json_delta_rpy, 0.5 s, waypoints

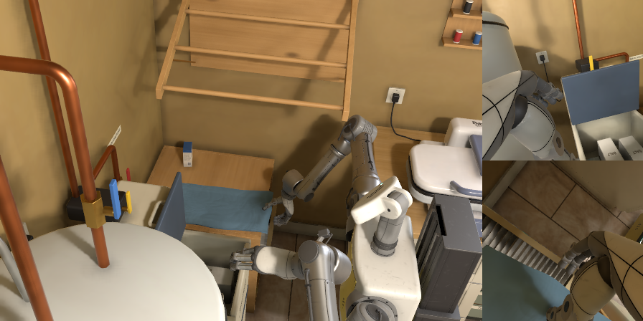R 399 -605 -14, 74 0 -67, -67 0 -74, 62, tips 12 11 134, 25 89 136, 7 89 136, -11 90 132. L 388 166 555, 34 -40 -85, -94 -12 -32, 104, tips 9 10 133, 25 -112 135, 6 -113 135, -11 -113 131. Camera 329 1039 1595, 10 -77 -63, -99 -16 4

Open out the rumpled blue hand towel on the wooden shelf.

{"right": {"position": {"x": 5.2, "y": -0.2, "z": 15.0}, "rotation": {"roll": 0.0, "pitch": 0.1, "yaw": 0.0}, "grip": 0.52, "thumb": {"thumb_x": 0.0, "thumb_y": 0.1, "thumb_z": 0.5}, "index": {"index_x": 0.0, "index_y": -9.8, "index_z": 0.0}, "middle": {"middle_x": 0.0, "middle_y": -9.8, "middle_z": 0.0}, "ring": {"ring_x": 0.0, "ring_y": -9.7, "ring_z": 0.0}}, "left": {"position": {"x": 0.0, "y": -0.1, "z": 0.1}, "rotation": {"roll": -0.1, "pitch": 0.0, "yaw": 0.0}}}
